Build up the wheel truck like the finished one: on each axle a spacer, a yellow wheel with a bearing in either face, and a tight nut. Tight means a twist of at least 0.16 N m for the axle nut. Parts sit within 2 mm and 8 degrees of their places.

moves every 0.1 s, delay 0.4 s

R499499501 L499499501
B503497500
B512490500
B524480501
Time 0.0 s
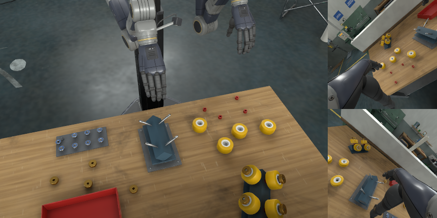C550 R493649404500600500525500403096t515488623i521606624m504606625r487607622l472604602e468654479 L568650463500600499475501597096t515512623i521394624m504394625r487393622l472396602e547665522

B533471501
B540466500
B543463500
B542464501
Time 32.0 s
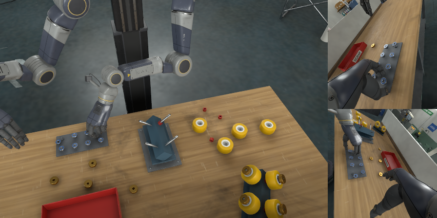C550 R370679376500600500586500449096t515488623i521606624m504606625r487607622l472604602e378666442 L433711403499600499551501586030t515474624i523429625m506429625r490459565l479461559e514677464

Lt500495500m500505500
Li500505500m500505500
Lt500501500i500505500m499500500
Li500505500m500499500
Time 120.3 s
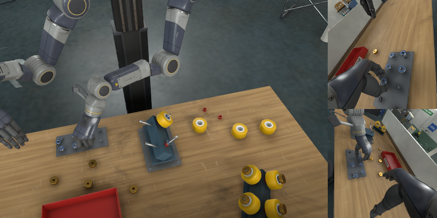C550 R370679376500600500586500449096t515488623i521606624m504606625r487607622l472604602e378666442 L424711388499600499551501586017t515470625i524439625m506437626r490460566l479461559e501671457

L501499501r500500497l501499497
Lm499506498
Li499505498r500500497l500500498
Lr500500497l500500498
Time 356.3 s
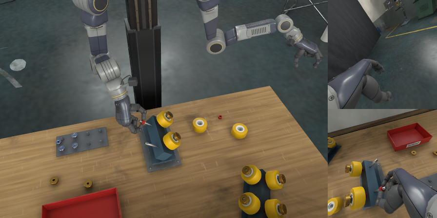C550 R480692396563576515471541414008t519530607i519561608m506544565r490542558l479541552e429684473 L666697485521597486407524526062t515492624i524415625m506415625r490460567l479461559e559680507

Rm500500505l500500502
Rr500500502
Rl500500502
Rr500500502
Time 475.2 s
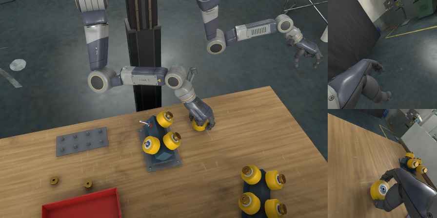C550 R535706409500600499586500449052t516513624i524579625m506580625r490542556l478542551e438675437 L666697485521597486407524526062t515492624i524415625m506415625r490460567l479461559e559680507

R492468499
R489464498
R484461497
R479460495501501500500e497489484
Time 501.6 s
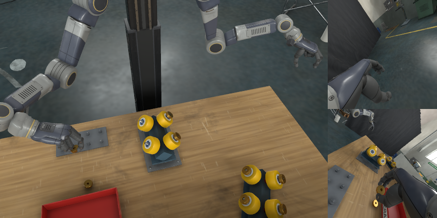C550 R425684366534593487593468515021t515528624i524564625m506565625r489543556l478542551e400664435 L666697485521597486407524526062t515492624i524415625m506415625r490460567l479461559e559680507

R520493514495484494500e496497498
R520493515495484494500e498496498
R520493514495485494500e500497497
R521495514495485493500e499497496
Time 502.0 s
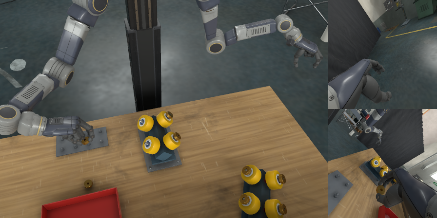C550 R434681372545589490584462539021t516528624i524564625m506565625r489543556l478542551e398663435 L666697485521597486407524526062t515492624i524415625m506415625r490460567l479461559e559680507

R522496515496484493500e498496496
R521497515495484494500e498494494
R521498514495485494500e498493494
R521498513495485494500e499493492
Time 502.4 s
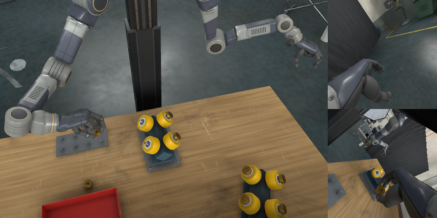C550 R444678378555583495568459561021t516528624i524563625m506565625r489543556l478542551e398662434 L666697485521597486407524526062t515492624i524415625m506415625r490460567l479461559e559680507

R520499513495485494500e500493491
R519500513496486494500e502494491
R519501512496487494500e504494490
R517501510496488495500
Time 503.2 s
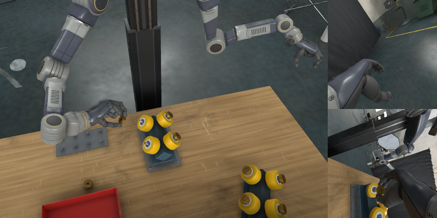C550 R462677390567573512526461588021t516528624i524563625m506565625r489543556l478542551e398657428 L666697485521597486407524526062t515492624i524415625m506415625r490460567l479461559e559679507

R509506505499497498500
R507507505e501498498
R506507504
R504505502
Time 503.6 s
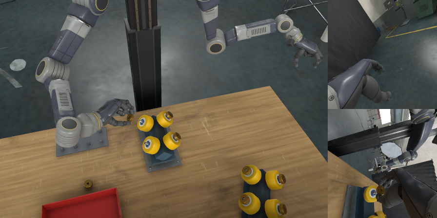C550 R469679392569570518513464592021t516528624i524563625m506565625r489543556l478542551e399654424 L666697485521597486407524526062t515492624i524415625m506415625r490460567l479461559e559680507

R504504501
hold
R500500501
hold
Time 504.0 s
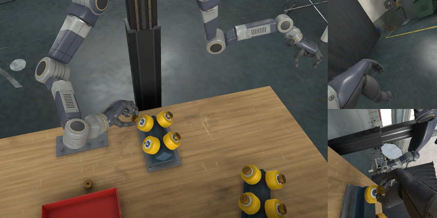C550 R471682394569570518512464592021t516528624i524563625m506565625r489543556l478542551e399654424 L666697485521597486407524526062t515492624i524415625m506415625r490460567l479461559e559679507

hold
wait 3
R500500501
R501501501500499501500
R501501501
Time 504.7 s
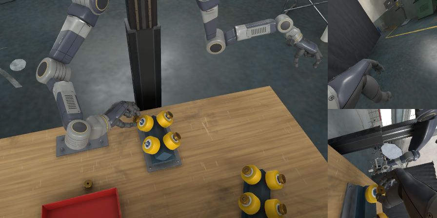C550 R472683394569570518512464592021t516528624i524563625m506565625r489543556l478542551e400654424 L666697485521597486407524526062t515492624i524415625m506415625r490460567l479461559e559680507

R500501500500499501500
R500501500
R500500501
R501500501
R501501501
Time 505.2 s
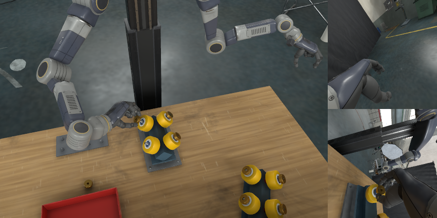C550 R473684394568571519511464592021t516528624i524563625m506565625r489543556l478542551e401654423 L666697485521597486407524526062t515492624i524415625m506415625r490460567l479461559e559680507

hold
R500501501
R501501501
R501501501
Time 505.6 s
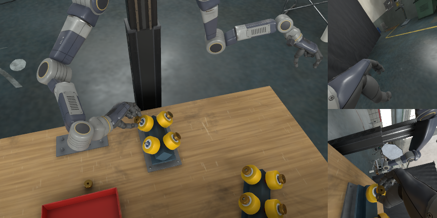C550 R473684393568571520511464592021t516528624i524563625m506565625r489543556l478542551e401654422 L666697485521597486407524526062t515492624i524415625m506415625r490460567l479461559e559680507

R501501501
R501501502e499498498
R501502501
R501501500
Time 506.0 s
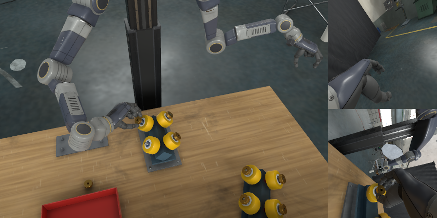C550 R474685394568571520511464592021t516528624i524564625m506565625r489543556l478542551e402654422 L666697485521597486407524526062t515492624i524415625m506415625r490460567l479461559e559680507

hold
hold
hold
hold
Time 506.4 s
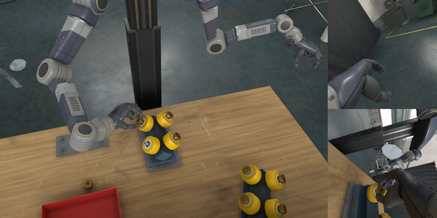C550 R475685394568571520511464592021t516528624i524564625m506565625r489543556l478542551e402654422 L666697485521597486407524526062t515492624i524415625m506415625r490460567l479461559e559680507

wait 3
R500501501503503501500
R500501501507507502500
R500501501512513503500
R500501501517518504500
R500501501521522505500
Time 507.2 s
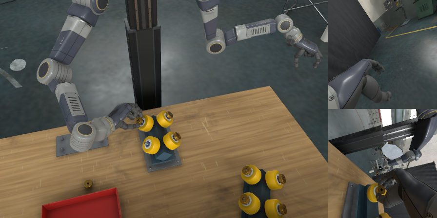C550 R474685394568571520513462592021t516529624i524564625m506566625r489543556l478542551e402654422 L666697485521597486407524526062t515492624i524415625m506415625r490460567l479461559e559680507

R500501501524525506500e491515525
R500501501525526507500
R501501501525526507500
R501501501525526506500
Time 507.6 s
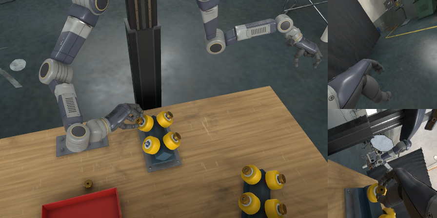C550 R474686394569570520537443574021t515529624i524564625m506566625r489543556l478542551e400659429 L666697485521597486407524526062t515492624i524415625m506415625r490460567l479461559e559680507

R501501501525526506500e495516538
R501501501525526507500
R501501501525526507500
R501501501525526506500e503512540
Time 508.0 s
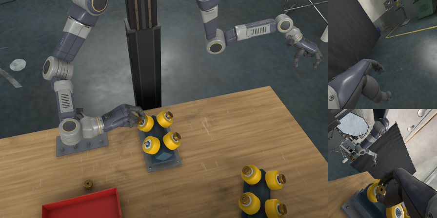C550 R474686394569570519564429528021t516529624i524564625m506566625r489543556l478542551e396667443 L666697485521597486407524526062t515492624i524415625m506415625r490460567l479461559e559680507

R501501501525526506500
R501500501525526507500
R501500501525526507500e500502531
R501500501525526506500
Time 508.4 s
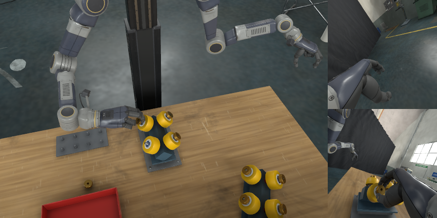C550 R474686394570569518571435475021t516529624i524564625m506565625r489543556l478542551e396672460 L666697485521597486407524526062t515492624i524415625m506415625r490460567l479461559e559680507

R501500501525526506500e482489515
R501500501525525507500e473482505
R501500502524525506500m500493498
R501501502524525506500
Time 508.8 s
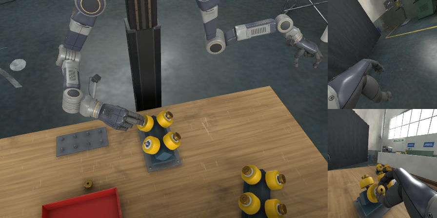C550 R475685394570569517557460428021t516528624i524563625m506565625r489543556l478542551e396673473 L666697485521597486407524526062t515492624i524415625m506415625r490460567l479461559e559680507

R501501502525525507500e504504492
R501501502525526507500e507506483
R501501501525526507500
R501501501525526507500
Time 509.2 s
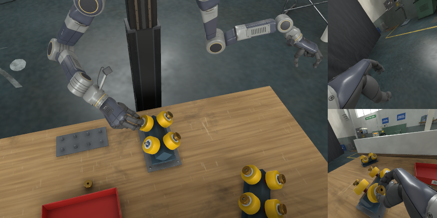C550 R475685395570570516526496404021t515528624i524563625m507565625r489543556l478542551e389669474 L665697485521597486407524526062t515492624i524415625m506415625r490460567l479461559e559680507

R501501502525526506500
R501501502523524506500
R501501501520520506500e510497464
R501500501515515504500
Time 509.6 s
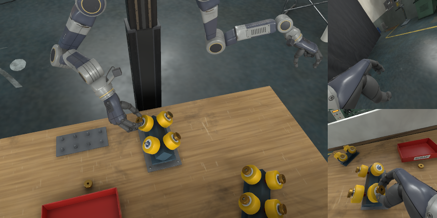C550 R475685394569571515486534407021t515529624i524563625m507565625r489543556l478542551e395673466 L666697485521597486407524526062t515492624i524415625m506415625r490460567l479461559e559680507

R500500502510510502500
R500500502505505501500t504516496
hold
hold
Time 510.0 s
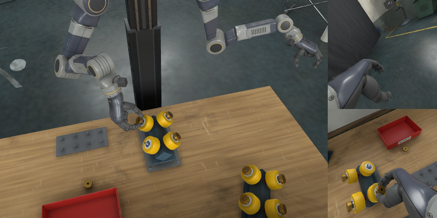C550 R475685394568571515457556429021t515529624i524563625m507566625r489543556l478542551e401673452 L666697485521597486407524526062t515492624i524415625m506415625r490460567l479461559e559680507

hold
hold
Rt501508498i499495499m500495499
Rt500501500i500499500m500499500
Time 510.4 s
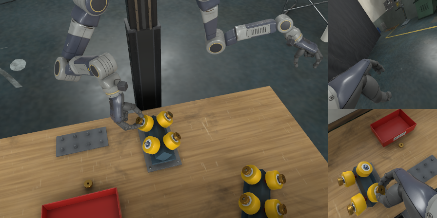C550 R475685394568571515454558433021t516529624i524564625m507566625r489543556l478542551e402672450 L666697485521597486407524526062t515492624i524415625m506415625r490460567l479461559e559680507

Rt500499500i500501500m500501500
Rt500497500i500503500m500503500
Rt500497500i500504500m500504500
Rt500494500i500507500m500506500r500499502l500499501
Rr500498504l500499504
Rr501497505l500499503
Rt499498500r500499506l501499505
Rr500500504l500500503
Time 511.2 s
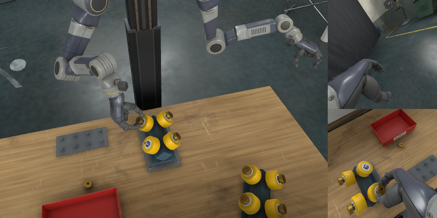C550 R475685394568571515454559433028t516525624i524568625m507570626r489543556l478542551e402673450 L666697485521597486407524526062t515492624i524415625m506415625r490460567l479461559e559680507

R499500500498498500500r500500504l500500503
R499500501495495499500l500500502
R499499501490489498500m500499500r500500502
R499499501482482496500l501499502e492504530
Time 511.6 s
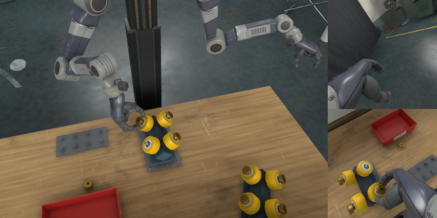C550 R475685395568571515454559433037t516521624i524573625m507574626r490540561l478540555e402673450 L666697485521597486407524526062t515492624i524415625m506415625r490460567l479461559e559680507

R499500502477475494500r500500501
R499500502473471493500e481495541
R499499501470470493500
R498500501471470493500e466477519
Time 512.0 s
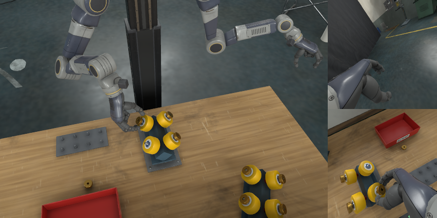C550 R475685394568572516464551422037t515521624i524573625m507573625r490541565l478540558e400674458 L666697485521597486407524526062t515492624i524415625m506415625r490460567l479461559e559680507

R498501502473471493500e453462498
R498500501477476494500e452454483
R497500499480480495500e469465482
R497501499481481496500
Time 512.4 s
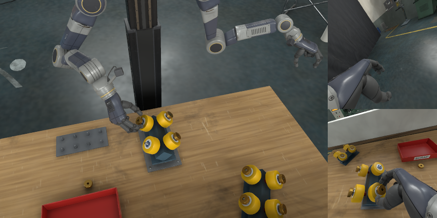C550 R476685395568571516508514401037t515521624i524573625m507573625r490540566l479539559e389668471 L666697486521597486407524526062t515492624i524415625m506415625r490460567l479461559e559680507

R499500500480480495500
R501498501478477494500e528530506
R500499501476474494500
R499500501472471493500
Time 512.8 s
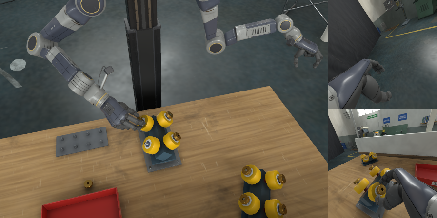C550 R475686395568572516543479412037t515521624i524573625m507573625r490540566l479539559e376656466 L666697485521597486407524526062t515492624i524415625m506415625r490460567l479461559e559680507

R499501500469468493500
R499501500468467492500e510499459
R499500501468466492500
R498499501468467492500
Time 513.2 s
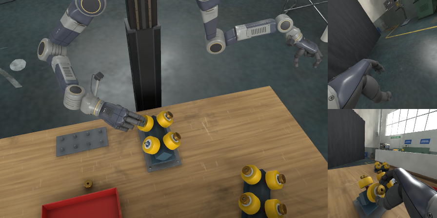C550 R475686395568571516564453439037t515521624i524573625m507573625r490540566l479539559e385665467 L666697485521597486407524526062t515492624i524415625m506415625r490460567l479461559e559680507

R499499501468467492500e509483453
R500499501468466492500e508476452
R500500501468466492500
R500501500468467492500e513477462
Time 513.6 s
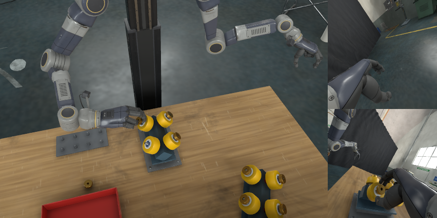C550 R474686394569571517570430512037t515521624i524573625m507573625r490540566l479539559e391664446 L666697485521597486407524526062t515492624i524415625m506415625r490460567l479461559e559680507

R500500500468467492500
R500500501471470493500
R500500501475474494500e508484482
R499500501481481496500
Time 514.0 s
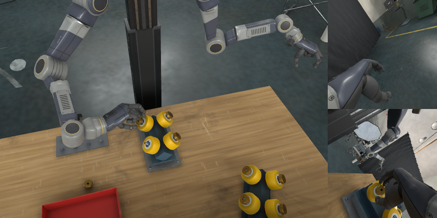C550 R475686394569570517544441568037t515521624i524573625m507573625r490540566l479539559e395657430 L666697485521597486407524526062t515492624i524415625m506415625r490460567l479461559e559680507

R500499501488488497500
R500499501494493498500
hold
hold
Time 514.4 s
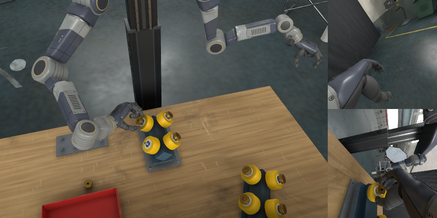C550 R475686394569570518500476597037t515521624i524573625m507573625r490540566l479539559e400649419 L666697485521597486407524526062t515492624i524415625m506415625r490460567l479461559e559680508

Rt500502500i500497500m500497500
R499500501t500505500i500495500m500495500
Ri500495500m500495500
Rt500504500i500494500m500494500
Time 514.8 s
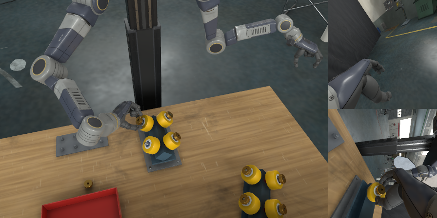C550 R475686394569570518487488598037t515521624i524573625m507573625r490540566l479539559e400647417 L666697485521597486407524526062t515492624i524415625m506415625r490460567l479461559e559680508

Rt500504500i500494500m500494500
Ri500494500m500497500
Rt500499500i499499500
R499500500502503501500t500505499i499497499m499496498r500500499
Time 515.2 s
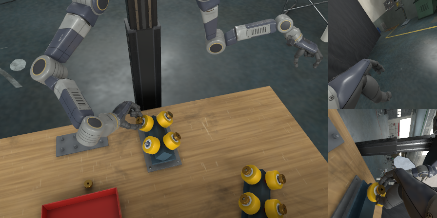C550 R475686394569570518487487598027t515525624i524567626m507567626r490540566l479539559e400647417 L666697485521597486407524526062t515492624i524415625m506415625r490460567l479461559e559680508

R500500500505506501500t501512497i498494498m499493497r500500497l500500497
R500499500504505501500t502518495i499491497m499491496
R499499500t502516495r500500497l501500497
Ri499490497m500490496r500500497l501501498
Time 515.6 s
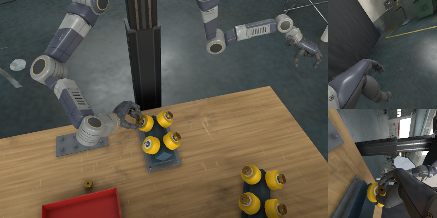C550 R475686394569570518487487598025t515525624i524564626m507566626r490540566l479539559e400647417 L666697485521597486407524526062t515492624i524415625m506415625r490460567l479461559e559680507

Rt501515496l501501498
R499499501501501500500r500500497l500500498
R499499501507507501500l500500498
R498500500514515503500r500501497l500500498e496506507
R499500501520521505500t501511497i498494498m500493498l500501498
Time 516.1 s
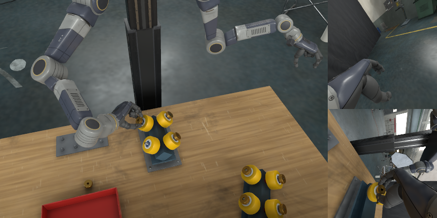C550 R475686394569571518493482598021t515528624i525564625m506565625r490540562l479540556e400648418 L666697485521597486407524526062t515492624i524415625m506415625r490460567l479461559e559680508

R499499501523524506500t502512497i498493498m500492497r500501498l500501498
R499499500525525506500t502513497r500501498e490514521
R499500500525526506500t502514497i498492498m500491497l500501499
R499500501525526507500t502516496i498491498m499490497r499501499
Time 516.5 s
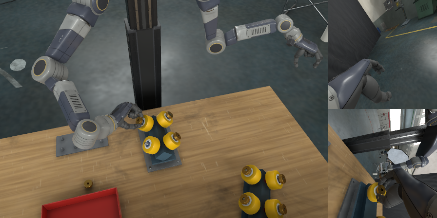C550 R475686394569570518505471596021t515528624i525563625m506565625r490540559l479540553e399650420 L666697485521597486407524526062t515492624i524415625m506415625r490460567l479461559e559680508

R499500501525526507500i498491497r499501499e488515531
R499500501525526506500
R499500501525526506500m500490496
R499500501524526507500e490511537
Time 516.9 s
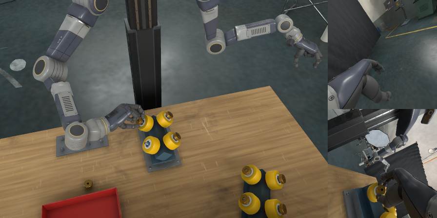C550 R475686394569570518546439565021t515528624i524564626m507565626r490542557l478541551e394658432 L666697485521597486407524526062t515492624i524415625m506415625r490460567l479461559e559680507

R499500502524526507500
R499499502525526506500e491505536
R499499501525526506500
R499499501525526507500
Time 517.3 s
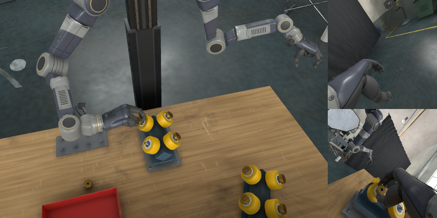C550 R475686394569571518569429515021t515528624i524563625m506565626r490543556l478542551e389664448 L666697485521597486407524526062t515492624i524415625m506415625r490460567l479461559e559680508

R499499502525526507500e483489522
R499499502524525506500
R499500502524525506500
R499500502521521506500e469461487
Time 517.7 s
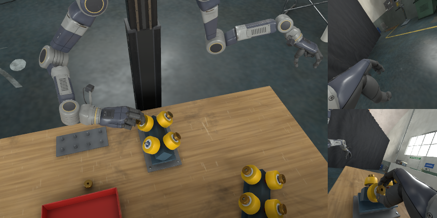C550 R475686394568571517571441461021t515528624i524563625m506565626r490543556l478542551e385665462 L666697485521597486407524526062t515492624i524415625m506415625r490460567l479461559e559680507

R499500502516516504500e471456477
R499500502514514504500e478458474
R499499503514513504500e488472481
R500499504515514504500e503505500
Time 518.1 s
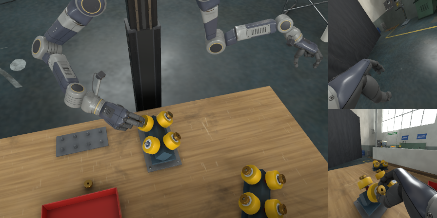C550 R475686395568571517554466423021t514528624i524563625m506565626r490543556l478542551e378658466 L666697485521597486407524526062t515492624i524415625m506415625r490460567l479461559e559680507

R500499503516516504500
R499499502517518505500
R499499502521521507500
R499499501524525507500
